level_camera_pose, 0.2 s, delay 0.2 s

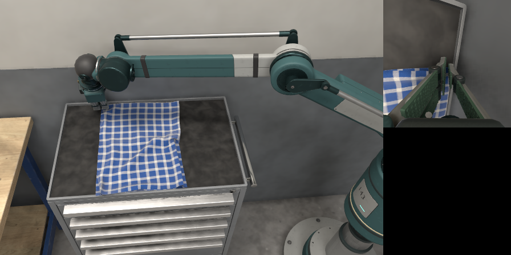R -336 986 998, -8 93 37, -19 -37 91, 6. Camera 1014, 3 74 67, 100 -4 0
R416747500492593537481463591006

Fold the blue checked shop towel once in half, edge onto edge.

R416747500494593537484462591008
